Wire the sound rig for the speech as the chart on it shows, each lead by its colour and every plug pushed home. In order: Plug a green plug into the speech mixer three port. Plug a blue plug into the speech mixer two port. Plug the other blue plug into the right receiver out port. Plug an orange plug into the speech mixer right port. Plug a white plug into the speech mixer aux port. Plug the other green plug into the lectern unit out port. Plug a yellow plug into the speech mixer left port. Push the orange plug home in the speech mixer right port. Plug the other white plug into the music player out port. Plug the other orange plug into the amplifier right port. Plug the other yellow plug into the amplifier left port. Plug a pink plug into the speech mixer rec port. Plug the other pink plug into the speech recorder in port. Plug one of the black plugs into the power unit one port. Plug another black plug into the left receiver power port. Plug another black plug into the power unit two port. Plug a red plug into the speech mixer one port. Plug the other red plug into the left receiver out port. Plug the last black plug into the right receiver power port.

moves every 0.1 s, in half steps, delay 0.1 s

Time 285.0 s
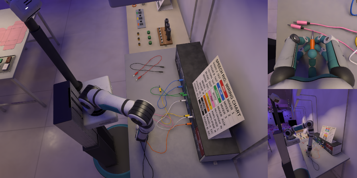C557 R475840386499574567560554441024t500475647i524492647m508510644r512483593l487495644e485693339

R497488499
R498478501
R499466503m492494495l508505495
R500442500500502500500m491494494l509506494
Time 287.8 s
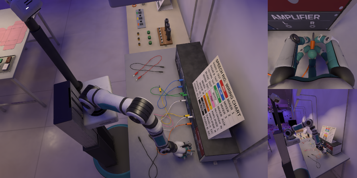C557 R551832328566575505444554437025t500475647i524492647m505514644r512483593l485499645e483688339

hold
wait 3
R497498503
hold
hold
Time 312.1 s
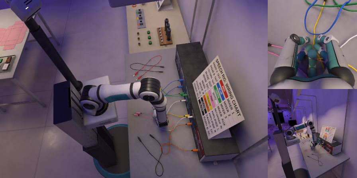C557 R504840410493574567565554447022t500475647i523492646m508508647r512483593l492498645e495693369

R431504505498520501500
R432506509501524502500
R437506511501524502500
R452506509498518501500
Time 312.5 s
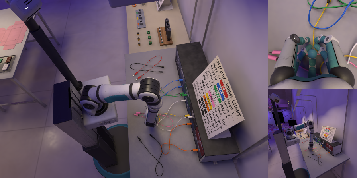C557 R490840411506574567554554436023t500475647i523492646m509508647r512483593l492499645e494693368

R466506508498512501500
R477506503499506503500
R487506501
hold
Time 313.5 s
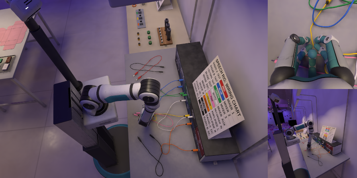C557 R486840412509574566550554432024t500475647i523492646m511508646r512483593l491497644e495694368

Rm502507501l494499500
Rm500508503l493501500
Rm496506502l493502500
R497502499
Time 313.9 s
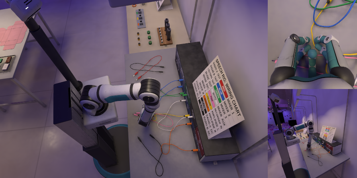C557 R486840412509574566550554432025t500475647i523492646m513509646r512483593l488496642e495694368

hold
Rm498500501l498499503
Rm495499500l499500502
Rm492498499l500501502
Rm491499499l499502502
Rm492502500l497502503
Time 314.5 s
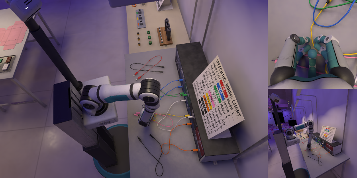C557 R486841412509574566550554432021t500475647i523492646m508505645r512483593l488496642e495694368

Rm496506503l493503504
hold
R497502503
R498500510
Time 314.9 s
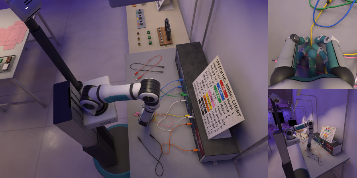C557 R486840412509574566550554433019t500475647i523492646m504504645r512483593l489496643e495694368

R498498520m507504501l493499502
R501498539500496500500m509501500l490496503
R503498549500492500500m512499500l491495503
R501496545m506502501l490495504
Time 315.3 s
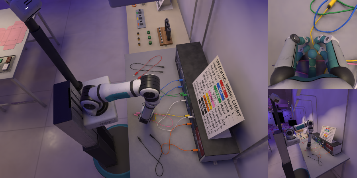C557 R486840419507575566552554434023t500475647i523492646m511506646r512483593l483495644e495693377

R501496532m500503502l493497504
R500498515l497500503
Rm497502501l503505501
Rl505508499
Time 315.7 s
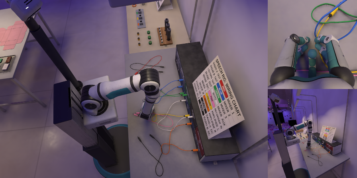C557 R487839424506575566552554434025t500475647i523492646m512509648r512483593l480492647e495692382

Rl506511497
Rl507512494
R501502497
R503506497l500503497
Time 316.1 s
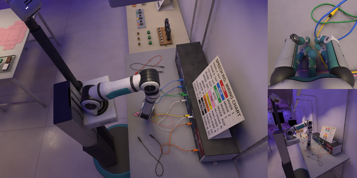C557 R487840424506575566552554434024t500475647i523492646m511509647r512483593l489503642e495692382

R506506498l495495501
Rl495489503
Rl491487506
Rl490487506
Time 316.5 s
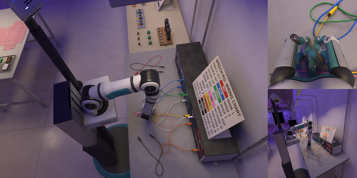C557 R488840424506574566552554434022t500475647i523492646m510506646r512483593l486495643e495693382

Rl494495504
Rm490494494l505504500
Rl504508500
hold
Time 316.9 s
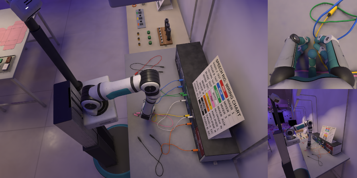C557 R488840424506574566552554434018t500475647i523492646m504503642r512483593l486491646e495693382

hold
hold
hold
hold
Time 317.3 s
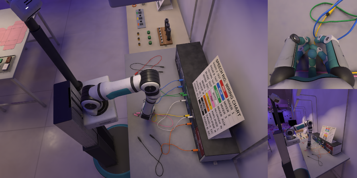C557 R488840424506574566552554434015t500475647i523492646m500500640r512483593l488493645e495693382

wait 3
Rm505507503l498500499
Rl494498500
Rm505507503
Rm506508504l494498500
Rm506508504l493498501
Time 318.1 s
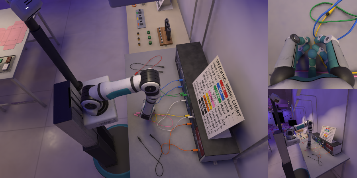C557 R488840424506575566552554434020t500475647i523492646m505506642r512483593l485491644e495693382

Rm506508504l493499502
Rm504507503l495500503
Rl500503502
Rl505505500
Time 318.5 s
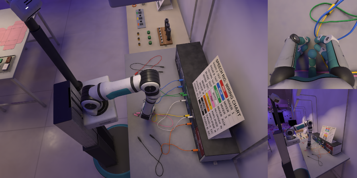C557 R488840424506574566552554434024t500475647i523492646m509510644r512483593l481490645e495693382

Rl505505500
Rl505506500
hold
Rl499502501
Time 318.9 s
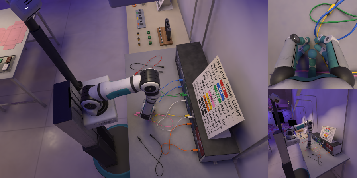C557 R488840424506574566552554434024t500475647i523492646m510510644r512483593l487494645e495693382

R499492498l495499501
R500484500l494498500
R507484501l494497500
R515486500l497499501
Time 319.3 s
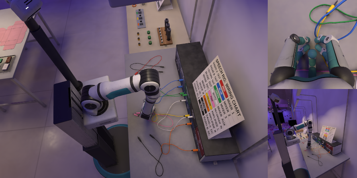C557 R488839424506575566552554434026t500475647i523492646m510514646r512483593l485494645e495691382

R511492500l499501501
hold
hold
R499498498
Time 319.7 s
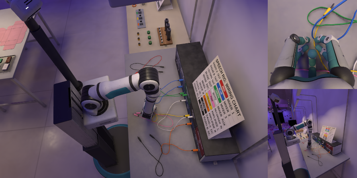C557 R490837424506575566552554434026t500475647i523492646m511514646r512483593l482494646e494690382

R501498497
R508500499500488500500
R514504498500480500500
R510510498500486500500
R502514499500494500500
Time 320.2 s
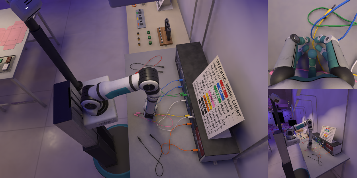C557 R492838424501575567557554438027t500475647i523492646m511514646r512483593l482494646e494690382

R497512499
R497508499
Rm499503501l499502502
Rm497506502l498505502
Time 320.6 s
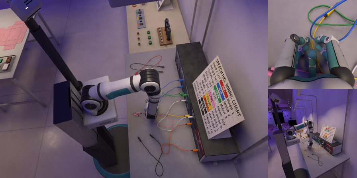C557 R492840424499575567559554440026t500475647i523492646m512512645r512483593l484492645e495692382

Rm496509503l498507502
Rm495510503l495509502
Rm490499499l504509499
Rm490499499
